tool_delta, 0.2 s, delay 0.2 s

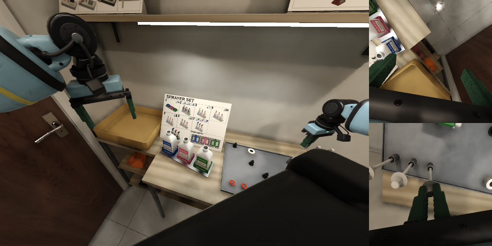R 596 469 395, 0 100 0, -99 0 -16, 11. L -219 234 296, 0 100 0, -93 0 -37, 110. Base. Camera 638, 0 65 76, 100 0 0

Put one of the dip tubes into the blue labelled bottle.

R497506444500500500489 L500500500 B500500500
